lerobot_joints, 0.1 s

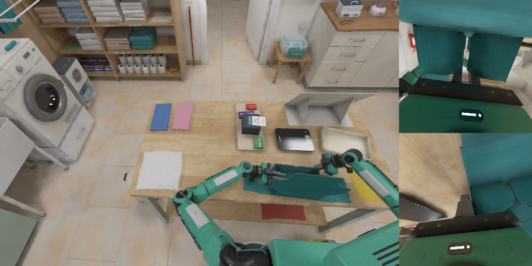R joints 38 47 -43 97 82 -77 129, 587 -237 913, 7 52 -85, -99 12 0, 0. L joints 47 35 -73 95 139 -39 86, 512 -44 953, -11 -98 -14, 99 -12 7, 14. Torso joints 704. Base. Camera 53 326 1988, 58 8 -81, 7 -100 -5
{"right_j1.pos": 38.2, "right_j2.pos": 47.3, "right_j3.pos": -42.5, "right_j4.pos": 97.4, "right_j5.pos": 82.4, "right_j6.pos": -76.8, "right_j7.pos": 129.5, "right_grip.pos": 0, "left_j1.pos": 46.6, "left_j2.pos": 34.6, "left_j3.pos": -73.0, "left_j4.pos": 95.4, "left_j5.pos": 139.1, "left_j6.pos": -38.6, "left_j7.pos": 86.3, "left_grip.pos": 13, "t1.pos": 704.2, "forward.pos": 0.0, "left.pos": 0.0, "turn_left.pos": 0.0}

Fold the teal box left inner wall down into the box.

{"right_j1.pos": 37.0, "right_j2.pos": 48.3, "right_j3.pos": -42.1, "right_j4.pos": 99.2, "right_j5.pos": 81.9, "right_j6.pos": -75.8, "right_j7.pos": 131.5, "right_grip.pos": 0, "left_j1.pos": 46.1, "left_j2.pos": 33.9, "left_j3.pos": -72.7, "left_j4.pos": 93.7, "left_j5.pos": 139.8, "left_j6.pos": -41.1, "left_j7.pos": 85.1, "left_grip.pos": 15, "t1.pos": 703.6, "forward.pos": -0.1, "left.pos": 0.0, "turn_left.pos": 0.0}
